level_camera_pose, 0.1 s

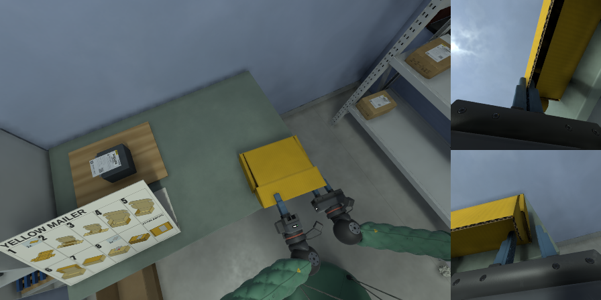R 328 804 217, -33 14 93, 94 0 33, 36. L 160 745 134, -33 1 94, 1 100 -1, 2. Base. Camera 1655, -3 92 39, 100 3 0
R582701304467514593594500533036 L540686284467501594501600499002 B500500500

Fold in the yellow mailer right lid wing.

L540687284467501594500600499000
